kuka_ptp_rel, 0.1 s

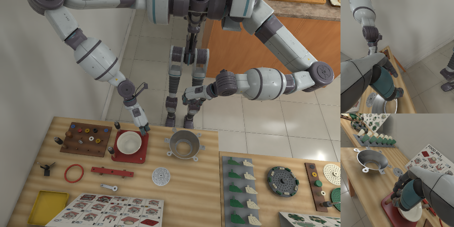R joints -46 130 20 128 20 -26 92, 530 -226 130, -2 2 -100, 88 48 -1, 16, tips 21 40 153, 34 77 154, 8 75 154. L joints 76 52 -75 133 85 -60 -15, 414 23 226, -2 -2 -100, 2 100 -2, 23, tips 21 -28 153, 22 -88 154, 9 -54 93. Torso joints 545. Base. Camera 996 -63 1113, -50 -2 -87, -10 99 3

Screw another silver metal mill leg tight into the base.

R: PTP_REL {A1 -3.01, A2 1.27, A3 3.53, A4 1.14, A5 2.81, A6 -10.05, A7 8.26}
R: GRIP(1.4)
L: PTP_REL {A1 -0.14, A2 0.03, A3 -0.07, A4 -0.10, A5 0.03, A6 0.08, A7 -0.15}
L: GRIP(23.3)
